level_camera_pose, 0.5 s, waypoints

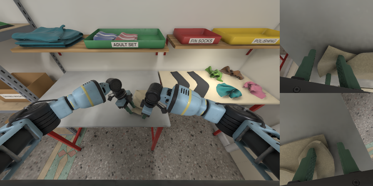R 33 513 315, -17 98 6, -33 0 -94, 40. L -50 511 348, 44 88 -16, 34 1 94, 40. Base. Head 0 46. Camera 1299, 0 72 70, 100 0 0
R508628329483598506467500406040 L487628337544588484534501594040 B500500500 E500500

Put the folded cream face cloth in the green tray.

R508631329483598506467500406040 L488630337544588484534500594040
